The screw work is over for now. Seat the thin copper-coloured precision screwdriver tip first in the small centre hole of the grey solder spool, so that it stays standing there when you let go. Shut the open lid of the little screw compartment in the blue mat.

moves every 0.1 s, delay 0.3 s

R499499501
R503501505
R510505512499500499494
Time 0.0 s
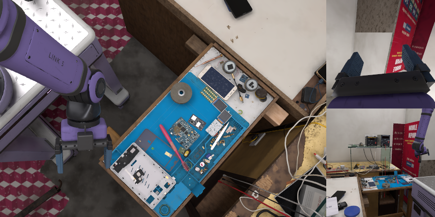C580 R457657242491549413594533509094e433532291

R518509520499499498500
R525513527498499498495
R531516532498500497500
R533518535498501496494
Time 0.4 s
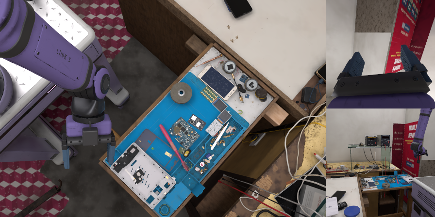C580 R461658246492548413594532509088e435534292

R534519537499501495500
R534519537499502495495
R534519536499504494500
R534520536500505493494
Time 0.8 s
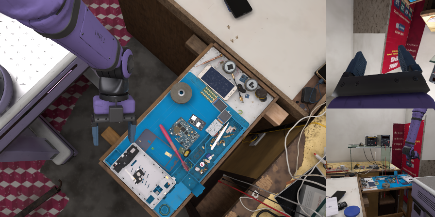C580 R475666260494546411596527508077e446542299

R533520536500506492500
R533521537501507491493
R533521536501508491500
R533521536502509491493
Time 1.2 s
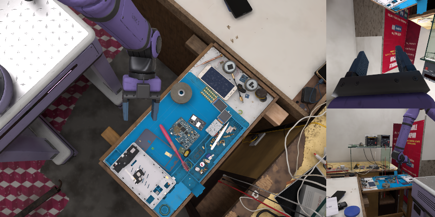C580 R488674274493546411598520502066e457553307

R533522536503510491500
R532523536503512490493
R531523535504513490500
R531523535505514490491
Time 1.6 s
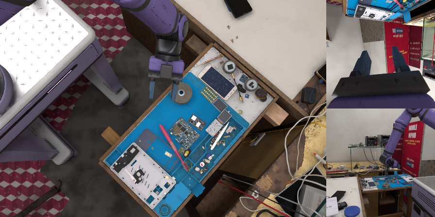C580 R505685292487549414599505488052e467566314

R531524536505516491500
R531526536506518491496
R531527535508519491500
R530528535509521492500
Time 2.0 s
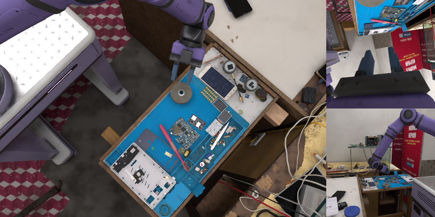C580 R520696308477557421594492467036e474581319

R529529535510524493500
R528530535511526493500
R524528530511525495500
R519524525511523497500
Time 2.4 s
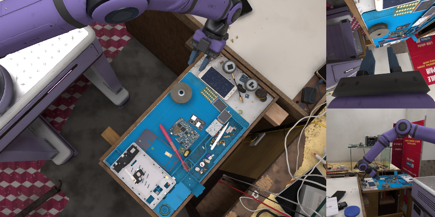C580 R532706322465567435581487443032e481601322

R514519518510519499500
R509513511508513499500
R504508506505508499500
hold
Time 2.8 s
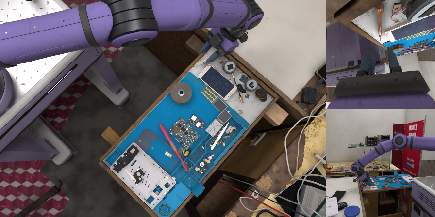C580 R544720337449579466550495414032e486625321

hold
R500498500
hold
R499499500500500500486
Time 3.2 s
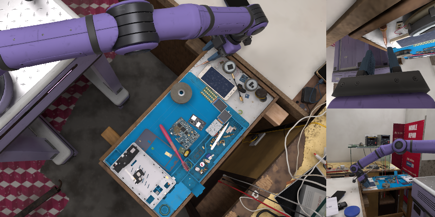C580 R546723340446581476541500409032e486634319

R499499499
R500500497
R501502496
R502502496
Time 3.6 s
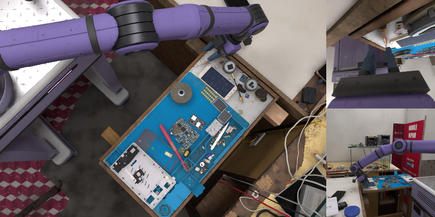C580 R546723340446581476541500409018e486634319

R502502496
R501502496
R501503496
R501502496
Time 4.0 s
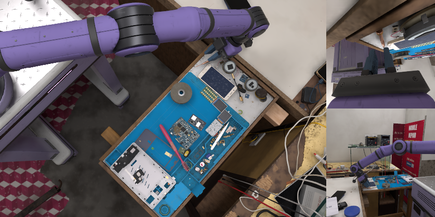C580 R547724338446581476541500409018e486636319

R500503498
R500504499
R499505500
R499504500
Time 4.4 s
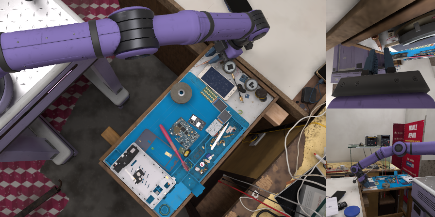C580 R548726336446581476541500409018e486639318

R499504500
R499504500
R499504500
R499499500
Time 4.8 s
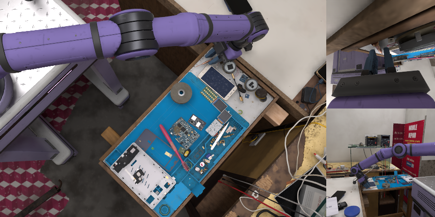C580 R548728336446581476541500409018e486642319

hold
hold
hold
hold
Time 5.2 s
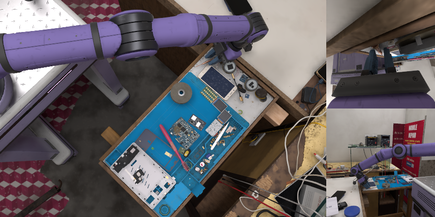C580 R548729336446581476541500409018e486643319

hold
R499499500500500500482
R499498500
hold
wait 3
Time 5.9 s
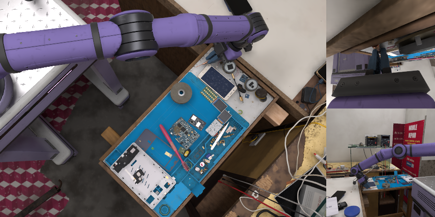C580 R548729336446581476541500409005e486643319

hold
hold
R498497500
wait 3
R498489500501499497500
R496480499503498494500
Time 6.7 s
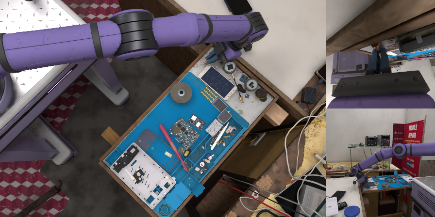C580 R548729336446581476541500409005e486642319

R495475496505497489500
R493474493507497485500
R490472490509498482500
R487473485510499479500
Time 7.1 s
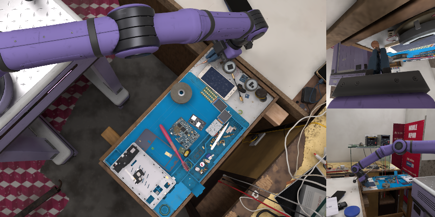C580 R547725336450583476543500410005e487632317

R484475481511501478500
R481477478511503476500
R480481475511505475500
R478485473511506475500
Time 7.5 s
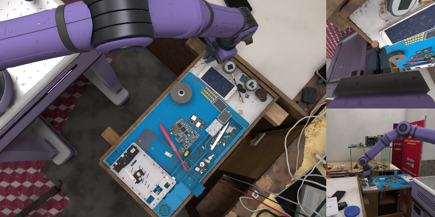C580 R544714331475596486546499411005e483599306

R478489472511506475500
R478493474510507476500
R477498475510508476500
R478501477509508475500
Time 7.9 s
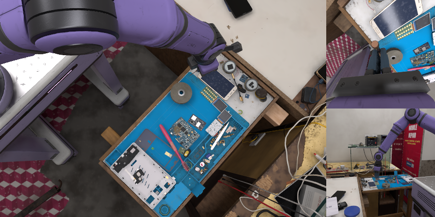C580 R535706320512599503539498408005e472573295

R480503480508508475500
R484505486506507477500
R487506490504505480500
R491505495503503485500
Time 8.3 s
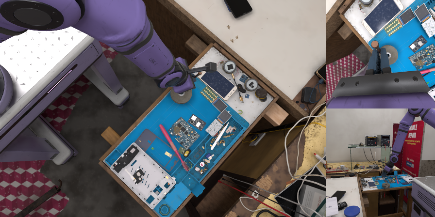C580 R526705309548587514528500404005e467564302

R494503497502502490500
R497501500501501495500
hold
hold
